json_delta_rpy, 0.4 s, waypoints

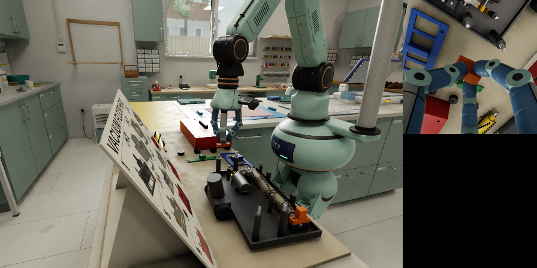R 430 145 130, 2 1 -100, 100 -4 2, 11, tips 0 -12 146, 12 6 147, -12 7 147. Base. Camera 690 705 353, -30 -90 -33, -95 31 2

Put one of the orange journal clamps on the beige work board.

{"arm": {"position": {"x": 63.7, "y": -46.8, "z": -70.0}, "rotation": {"roll": -0.3, "pitch": -1.4, "yaw": 2.0}, "grip": 0.00, "thumb": {"thumb_x": 0.0, "thumb_y": 8.1, "thumb_z": -4.1}, "index": {"index_x": -15.0, "index_y": -6.7, "index_z": -8.0}, "middle": {"middle_x": 14.9, "middle_y": -7.3, "middle_z": -7.8}}, "base": {"forward": 0.3, "left": 0.0, "turn_left": 0.0}}
